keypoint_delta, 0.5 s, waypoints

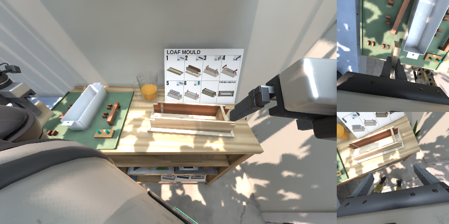R 187 163 129, 7 91 40, 99 0 -17, 110. L -516 321 288, 0 100 0, 100 0 0, 12. Base. Head 30 48. Camera 481, 0 74 67, 100 0 0

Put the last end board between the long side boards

R500500500 L682491531490500499513500500 B500500500
